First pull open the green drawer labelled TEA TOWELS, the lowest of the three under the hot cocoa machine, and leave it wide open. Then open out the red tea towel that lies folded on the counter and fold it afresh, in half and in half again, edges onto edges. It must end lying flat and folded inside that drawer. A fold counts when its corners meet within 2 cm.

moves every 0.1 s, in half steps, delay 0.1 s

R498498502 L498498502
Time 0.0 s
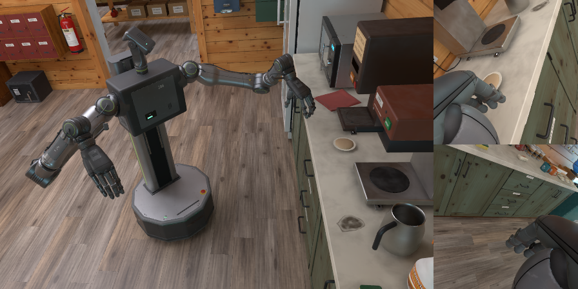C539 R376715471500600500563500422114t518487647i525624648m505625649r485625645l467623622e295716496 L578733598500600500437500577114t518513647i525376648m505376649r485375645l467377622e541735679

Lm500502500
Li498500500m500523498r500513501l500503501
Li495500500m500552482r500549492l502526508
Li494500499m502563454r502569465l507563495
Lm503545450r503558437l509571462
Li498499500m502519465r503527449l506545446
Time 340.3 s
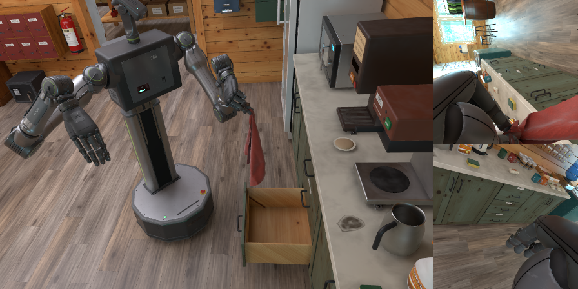C539 R375673471500600500563500423114t518487647i525624648m505625649r485625645l467623622e295675496 L514693545575559469542495591000t518455649i520438650m508446575r488449566l474450560e486734612

R501526504e508536498 L501526504e500528498
R499542504e506552499 L499544504e500544498
R500558502e506564499 L500558502e496558501
R498568502e502570502 L500568502e493566503
R501566504e504570499 L501566504e494566503
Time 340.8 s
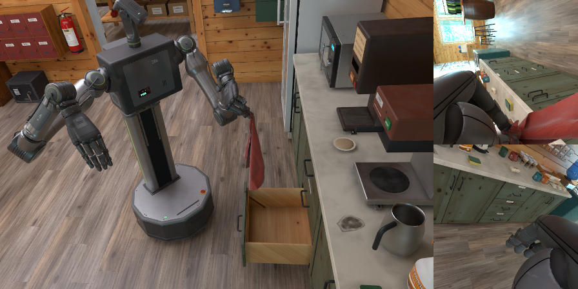C539 R376682471500600500563500423114t518487647i525624648m505625649r485625645l467623622e295683496 L514702545575559469542494591000t518455649i520438650m508446575r488449566l474450560e486742612

R499562504e504568499 L499562504e496562501
R499560504e506568499 L499560504500500500500e496562501
R499556504e508566498 L501556504e500558498
R501556504e507566497 L501556504e500558498
R501554504e507564497 L500556502e500556498
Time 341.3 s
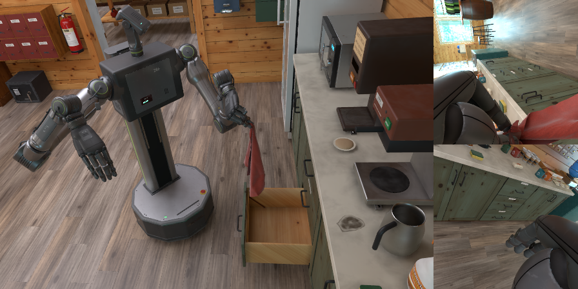C539 R375694471500600500563500423114t518487647i525624648m505625649r485625645l467623622e294695496 L514714545575559469542494591000t518455649i520438650m508446575r488449566l474450560e485754613

R501554504e507564497 L501556504e500558498
R499556504e506564499 L501556504e500558498
R499556504e506564499 L501556504e500558500
R498556502e506564499 L500556502e500558500
R500556502e508566498 L500556502e498558498
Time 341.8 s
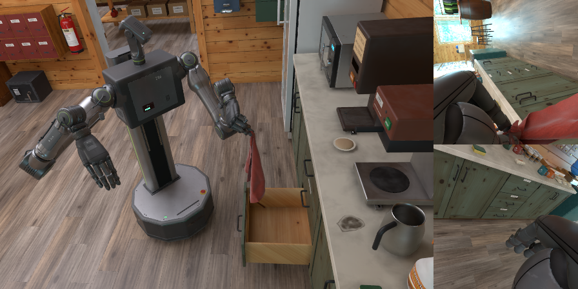C539 R375705471500600500563500423114t518487647i525624648m505625649r485625645l467623622e294706496 L514725545575559469542494591000t518455649i520438650m508446575r488449566l474450560e485765613

R500550502e509562496 L500552502e502554498
R501540504e513556493 L499542504e507546493
R501524504 L499526504
hold
hold
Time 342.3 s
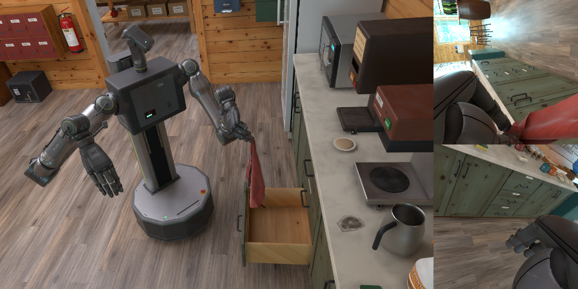C539 R376713471500600500563500422114t518487647i525624648m505625649r485625645l467623622e295714496 L514733545575559469542494591000t518455649i520438650m508446575r488449566l474450560e486773612

hold
R499500504
hold
hold
hold
hold
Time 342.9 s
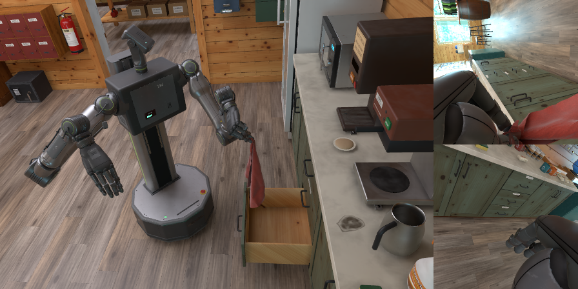C539 R375713471500600500563500423114t518487647i525624648m505625649r485625645l467623622e295715496 L514733545575559469542494591000t518455649i520438650m508446575r488449566l474450560e486773612

hold
hold
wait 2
Ri499500500m500490500r500497500
Ri496500500m500464493r500471500l501488505
Ri494500500m501438468r501436480l505453505
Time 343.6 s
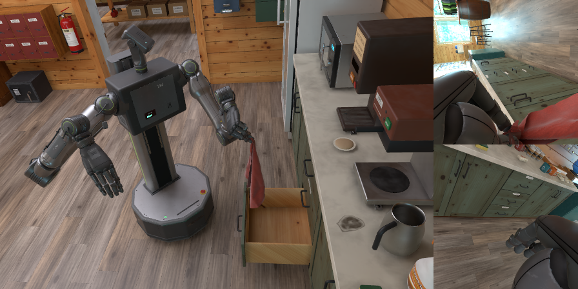C539 R375713471500600500563500423114t518487647i524624648m505618649r485622645l467623623e295715496 L514733545575559469542494591000t518455649i520438650m508446575r488449566l474450560e486773612

Ri494500499m502443450r503432449l508428479
Rm504468450r503458437l507441448
Rl503473450
Ri500504499m500499490
Rm500500497
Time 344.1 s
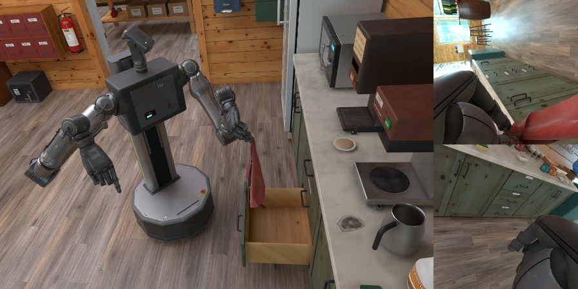C539 R375713471500600500563500422081t518487647i518619649m507552590r488548581l474545578e295715496 L514733545575559469542494591000t518455649i520438650m508446575r488449566l474450560e486773612

R505500505t500502501i500499500r500500499l501501495
R521514512505500493500t500505501i500493501
R545530522510500488500t500508501i500490500
R574554535518500478500t500511501i500493499
R598572544523500471500t500510500
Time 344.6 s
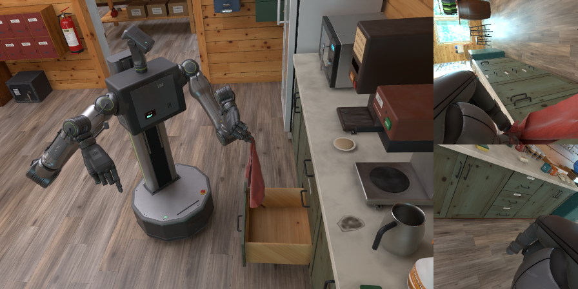C539 R379715473503600503563500423071t518493648i518611651m507552588r488548579l475546572e298719495 L514733545575559469542494591000t518455649i520438650m508446575r488449566l474450560e486773612

R616586551528500466500t500505499i500495499
R625594556529500462500t500503499i500493500
R627598559531500459500t500506500i500491500
R630598561533500457500t500509500i500490500
R630598561534500457500t500510500i500489500
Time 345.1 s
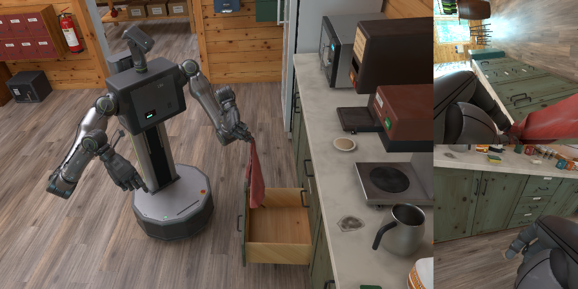C539 R403733483525594521563500423053t518505648i518600649m507552588r488548579l475546572e312744498 L514733545575559469542494591000t518455649i520438650m508446575r488449566l474450560e486773612

R630600561534500457500t500510500i500489500
R630600561534500457500t500510500i500489500
R632602560533502457500t500510500i500495500
R631602558533502457500t500510500i500495500
R631604558533502457500t500505500i500499500
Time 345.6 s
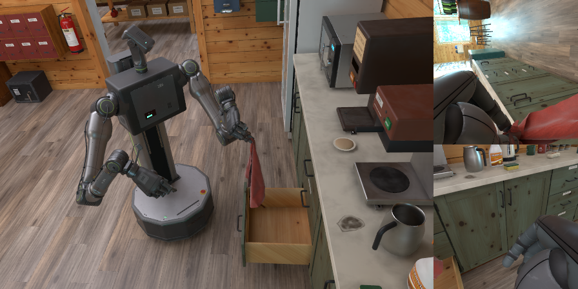C539 R429751495549576542564501423031t518520648i518586649m507552588r488548579l475546572e329774513 L514733545575559469542494591000t518455649i520438650m508446575r488449566l474450560e486773612

R632604560534502457500t500505499i500490498m500500499r500500499l500500498
R632606560533502457500t500501500i500498500m500499500l500500499 L500498502
R634606560533502457500t500504500
R634606560533502457500t500507499i500496499m500500499
R634606562533502459500t501515497i501486497m500500497r500500497l501501497
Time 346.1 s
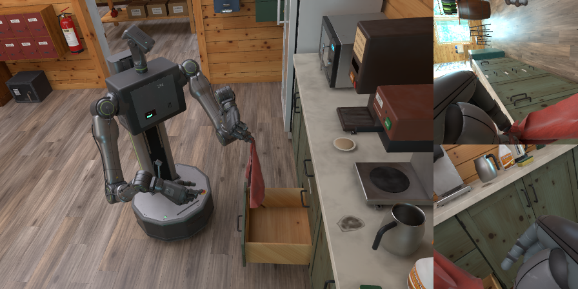C539 R455770507567549556564500423021t518527648i518582649m507551588r488548578l474546570e348797541 L514733545575559469542494591000t518455649i520438650m508446575r488449566l474450560e486773612

R634606562531502459500t499500500i500502500m500500501r500500501l500500501
R632606560529502462500t499495501i499507501l500500501
R623598558526502466500r500500502
R605582551521502474500
R584564547515504483500
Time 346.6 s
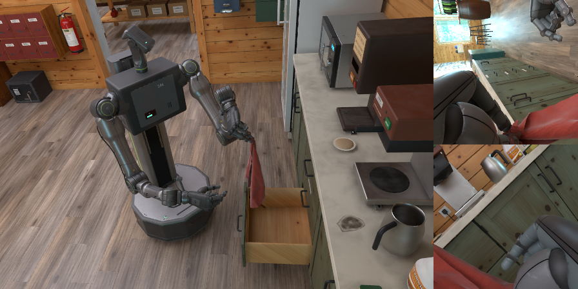C539 R481788519575518563564500424020t517529648i518582649m508551589r488548579l474546571e365803563 L515733545575559469542494591000t518455649i520438650m508446575r488449566l474450560e486773612

R567548540508502488500
R554536538505502495500
R548530536
R546526536
R542524537
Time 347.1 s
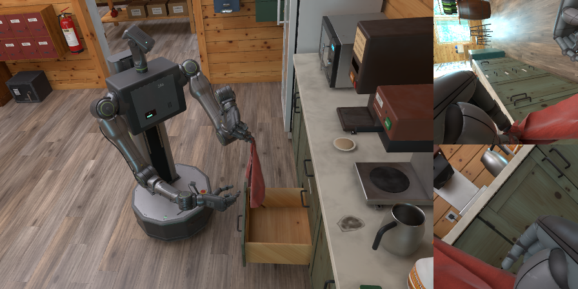C539 R493797527577509564564500423020t517528648i518582649m508551589r488548579l474546571e373802570 L515733545575559469542494591000t518455649i520438650m508446575r488449566l474450560e486773612

R537520534
R525512524
hold
hold
R500498502
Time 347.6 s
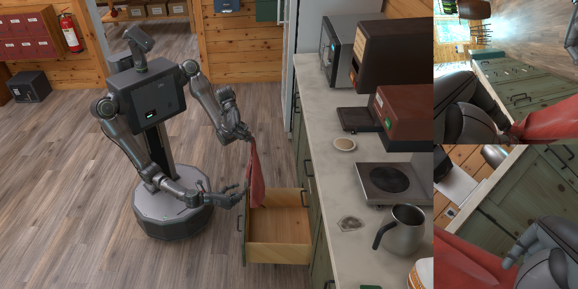C539 R499800532577509563564500423020t517528648i518582649m508551589r488548579l474546571e377801574 L515733545574559469542494591000t518455649i520438650m508446575r488449566l474450560e486773612

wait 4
R498496500
hold
hold
R496496503
hold
hold
hold
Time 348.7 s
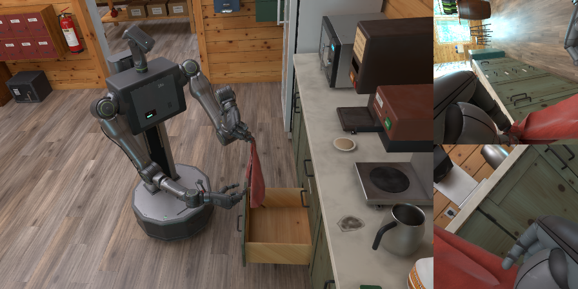C539 R499800532577509563564500423020t517528648i518582649m508551589r488548579l474546571e377801574 L515733545574559469542494591000t518455649i520438650m508446575r488449566l474450560e486773612

R500498502
R507498507500496498500
R514498511500492498500
R519498517500488498500
R522500520500488498500
R524500520500486498500
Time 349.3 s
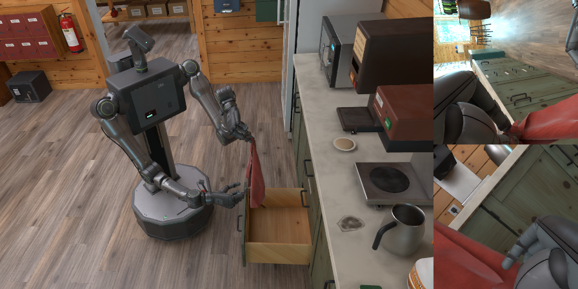C539 R502800534574508567567499426020t517528648i518582649m508551589r488548579l474546571e379800572 L515733545574559469542494591000t518455649i520438650m508446575r488449566l474450560e486773612

R525500522502486498500
R524498520500486498500
R520500519500488500500
hold
R507498507500496500500
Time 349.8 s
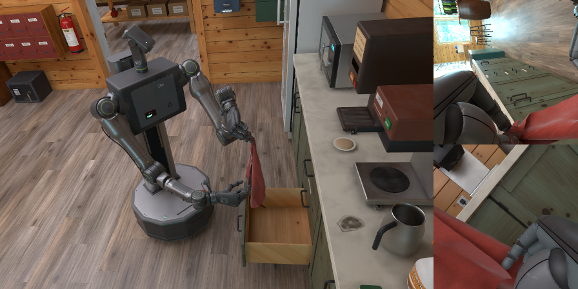C539 R506800537568507573573499431020t517528648i518582649m508551589r488548579l474546571e383797569 L515733545574559469542494591000t518455649i520438650m508446575r488449566l474450560e486773612

hold
hold
hold
hold
hold
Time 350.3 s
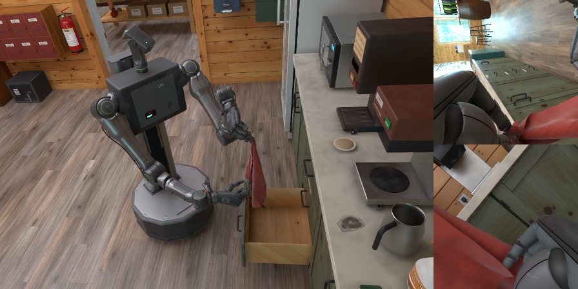C539 R506800538568507573574499432020t517528648i518582649m508551589r488548579l474546571e384796569 L515733545574559469542494591000t518455649i520438650m508446575r488449566l474450560e486773612

hold
hold
hold
hold
hold
hold
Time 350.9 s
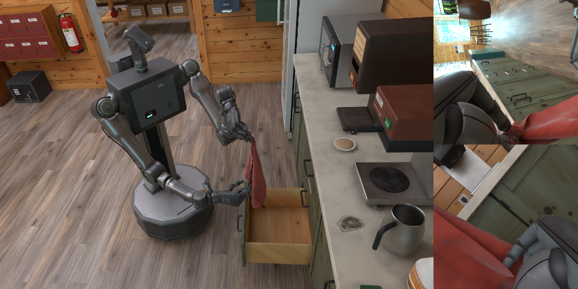C539 R506800538568507573574499432020t517528648i518582649m508551589r488548579l474546571e384796568 L515733545574559469542494591000t518455649i520438650m508446575r488449566l474450560e486773612

hold
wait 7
R500498502t501503500i500499500
R505498503t501506500i500497500
R507498503
R509498502t500505500i500497500
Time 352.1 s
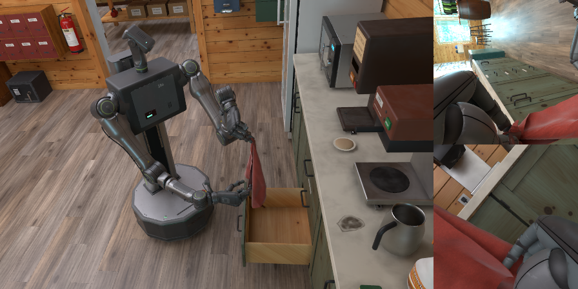C539 R507800538568507573574499432016t518532648i518581649m508551589r488548579l474546571e385796568 L515733545574559469542494591000t518455649i520438650m508446575r488449566l474450560e486773612

R508498500t500504500i500497500
R506496499t500504500i500496500
R504496497t500504500
R503498495t500504500i500496500
R503498495t500504500i500496500
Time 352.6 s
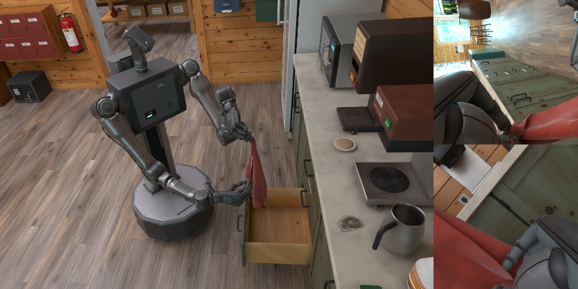C539 R508800538567507573574499432007t518539648i518576649m508551589r488548579l474546571e386795568 L515733545574559469542494591000t518455649i520438650m508446575r488449566l474450560e486773612

R503498495t499504500i500496500
R503498495t499504500i500496500
Rt499504500i500496500
R504496497t500504500i500496500
R504496497t500504500i500496500
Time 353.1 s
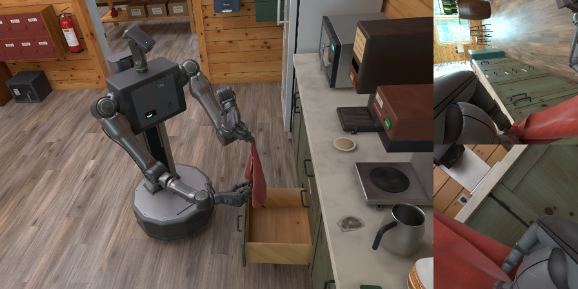C539 R509800537568507573574499432000t517545648i519570649m508551589r488548579l474546571e386794566 L515733545574559469542494591000t518455649i520438650m508446575r488449566l474450560e486773612

Rt500504500i500496500
Rt500504500i500495500
Rt500504500i500495500
Rt500506500i501494500
Rt500507499i501493498
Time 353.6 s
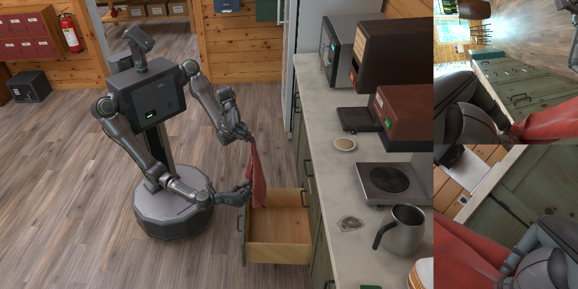C539 R510800536568507573574499432000t518548649i519566650m508551589r488548579l474546571e387794566 L515733545574559469542494591000t518455649i520438650m508446575r488449566l474450560e486773612

Rt501506499i501495499
Rt501511496i502490497m500500499r500500499l501500499
Rt501517494i502485495m500500496r500500497l501501497
Rt501520493i503481493r500500496
Rm500500496l501501497
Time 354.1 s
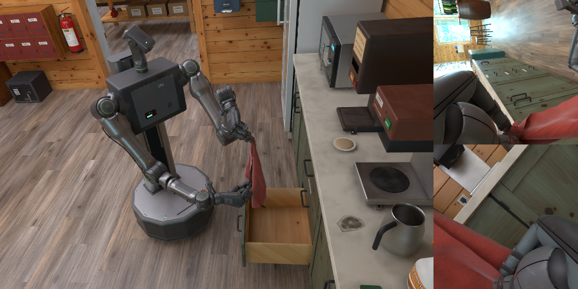C539 R510800536568507573574499432000t518548649i519564650m508551586r488548577l475547569e387794566 L515733545574559469542494591000t518455649i520438650m508446575r488449566l474450560e486773612

Rm500500496r500500497l501501497
Rm500500496r500500497
Rm500500496r500500497l500500497
Rm500500496r500501497l500500497
Rm500500496r500501497
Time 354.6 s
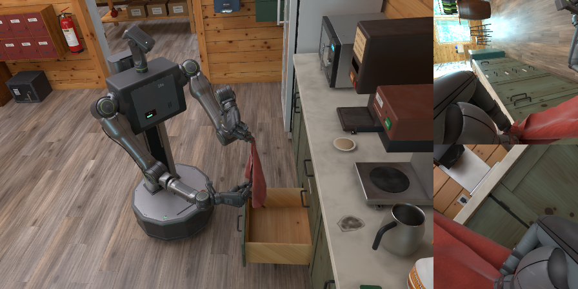C539 R510800536568507573574499432000t518549649i519564650m508552580r488548572l475548564e387794566 L515733545574559469542494591000t518455649i520438650m508446575r488449566l474450560e486773612

R498496498498498500500m500500497r500501497l500501497 L496498503
R495492495496496503500m500501497r500501497 L497496507498500500500
R493486487491490506500 L496496511496502503500
R490478478485484509500m500502499r499502498l500501499 L494496520493502503500
R488470468480476514500m500501499 L493496526491502506500
